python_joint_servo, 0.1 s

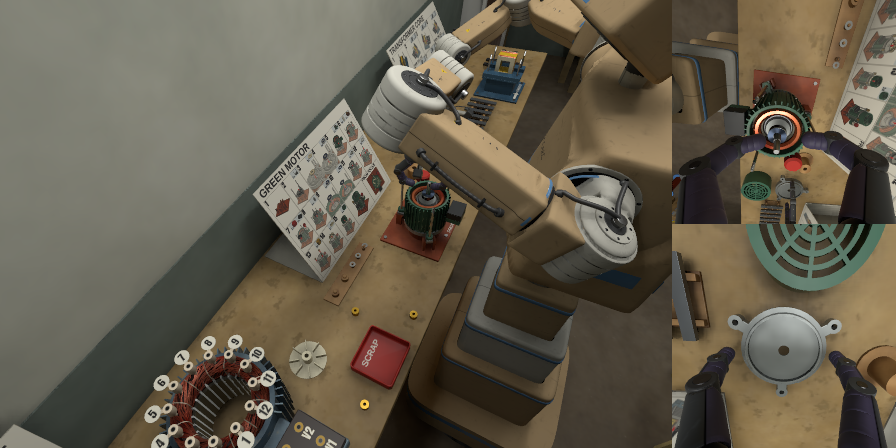R joints 98 42 -125 95 -60 3 52, 393 -349 40, 0 0 -100, 0 100 0, 113, tips 0 -67 148, 0 62 150. L joints 116 1 -104 106 -65 19 27, 320 32 198, 2 -7 -100, 98 17 0, 36, tips 0 27 130, 0 -26 130. Torso joints 541. Base. Camera 124 692 862, 38 -54 -76, -87 -48 -9
right.servo_j([1.706, 0.732, -2.180, 1.650, -1.039, 0.049, 0.906])
right.gripper.move(0.113)
right.move_thumb(0.000, -0.067, 0.148)
right.move_index(0.000, 0.062, 0.150)
left.servo_j([2.028, 0.013, -1.820, 1.842, -1.143, 0.323, 0.466])
left.gripper.move(0.036)
left.move_thumb(0.000, 0.027, 0.130)
left.move_index(0.000, -0.026, 0.130)
torso.move(0.541)
base.move(0.000, 0.000, 0.000)

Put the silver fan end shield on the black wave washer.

right.servo_j([1.684, 0.728, -2.182, 1.637, -1.022, 0.038, 0.899])
right.gripper.move(0.121)
right.move_thumb(0.000, -0.070, 0.147)
right.move_index(0.000, 0.068, 0.147)
left.servo_j([2.012, 0.231, -1.824, 2.007, -1.107, 0.246, 0.417])
